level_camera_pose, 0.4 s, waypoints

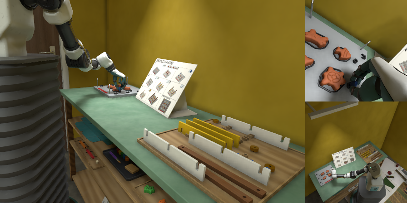R -215 293 1358, 0 100 0, 91 0 41, 7, tips 15 35 124, 23 57 125, 6 58 125, -11 43 56, -22 42 51. Base. Camera 1126, 1 27 96, 100 -5 0
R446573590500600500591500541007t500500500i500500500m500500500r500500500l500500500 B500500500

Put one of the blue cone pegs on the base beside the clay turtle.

R446576590500600500591500541000t502513496i498492497m500494498l501499501
